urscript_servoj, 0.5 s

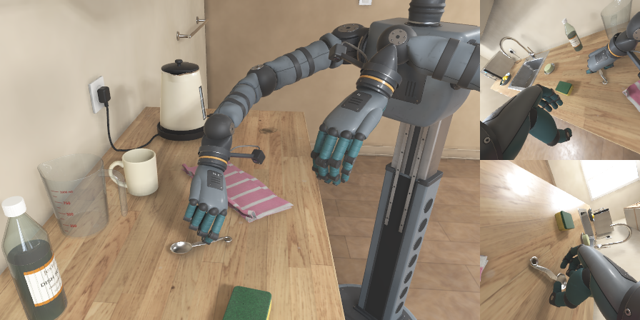R joints 72 22 -79 54 81 -38 -45, 648 -80 29, 40 -14 -91, 42 91 4, 17, tips 17 23 106, 18 67 108, 6 43 74, -9 40 66, -21 39 60. L joints 98 41 -81 112 -115 88 -111, 480 99 202, 0 1 -100, -100 0 0, 51, tips 15 -14 125, 21 -80 125, 4 -80 125, -13 -80 122, -28 -82 109. Torso joints 786. Camera 982 429 519, -58 -67 -47, -76 65 1
servoj([1.2615, 0.3836, -1.3742, 0.9415, 1.4068, -0.6669, -0.7914]) # right
rq_move(210) # right
set_thumb([0.017, 0.023, 0.106]) # right
set_index([0.018, 0.067, 0.108]) # right
set_middle([0.006, 0.043, 0.074]) # right
set_ring([-0.009, 0.040, 0.066]) # right
set_little([-0.021, 0.039, 0.060]) # right
servoj([1.7034, 0.7078, -1.4175, 1.9469, -2.0018, 1.5391, -1.9327]) # left
rq_move(120) # left
set_thumb([0.015, -0.014, 0.125]) # left
set_index([0.021, -0.080, 0.125]) # left
set_middle([0.004, -0.080, 0.125]) # left
set_ring([-0.013, -0.080, 0.122]) # left
set_little([-0.028, -0.082, 0.109]) # left
set_torso([0.786])

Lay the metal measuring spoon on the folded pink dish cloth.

servoj([1.2602, 0.3488, -1.3546, 0.8683, 1.4613, -0.6966, -0.9075]) # right
rq_move(218) # right
set_thumb([0.017, 0.025, 0.106]) # right
set_index([0.017, 0.066, 0.108]) # right
set_middle([0.006, 0.044, 0.075]) # right
set_ring([-0.009, 0.041, 0.066]) # right
set_index([0.020, -0.080, 0.124]) # left
set_little([-0.028, -0.082, 0.110]) # left
